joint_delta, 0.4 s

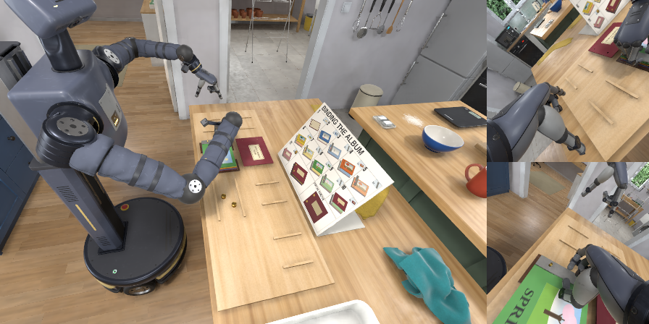R joints 56 13 -60 83 81 -75 -31, 479 76 29, -15 3 -99, -1 100 3, 10, tips 18 29 107, 18 63 108, 7 44 66, -10 41 59, -22 40 53. L joints 39 79 -36 124 68 -64 29, 475 322 123, 0 0 -100, -97 25 0, 77, tips 14 15 122, 15 -107 123, 6 -46 81, -11 -43 81, -23 -46 88. Torso joints 627. Base. Camera 369 -740 725, 21 68 -71, 97 -22 7

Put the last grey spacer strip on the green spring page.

R500500500500500501500497t500501499i500497498m500500500r500500500l501500501 L500500500500500500499488t501491502i500509502m500502493r501503485l502508472 B500500500
